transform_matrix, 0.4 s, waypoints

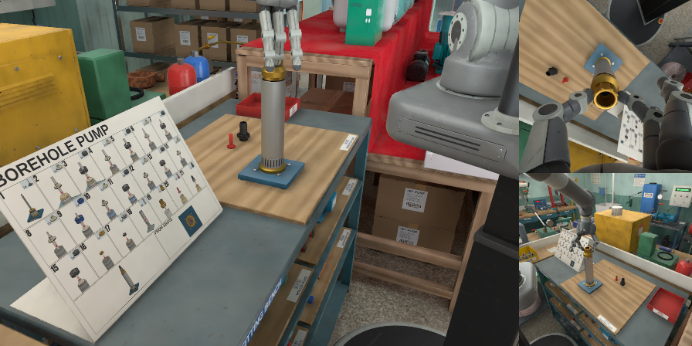R 478 146 331, -3 2 -100, -84 54 4, 37, tips 0 -32 175, 30 96 176, 0 29 177, -30 96 176. Base. Camera -238 860 546, 65 -60 -47, -68 -73 0
matrix: -0.538 -0.842 -0.033 0.478 -0.843 0.538 0.017 0.146 0.004 0.037 -0.999 0.331; gripper: 0.037; thumb: 0.000 -0.032 0.175; index: 0.030 0.096 0.176; middle: 0.000 0.029 0.177; ring: -0.030 0.096 0.176
base: 0.000 0.000 0.000

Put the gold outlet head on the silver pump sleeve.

matrix: -0.538 -0.842 -0.032 0.477 -0.843 0.538 0.018 0.145 0.002 0.036 -0.999 0.325; gripper: 0.023; thumb: 0.000 -0.010 0.168; index: 0.030 0.095 0.176; middle: 0.000 -0.005 0.163; ring: -0.030 0.095 0.176
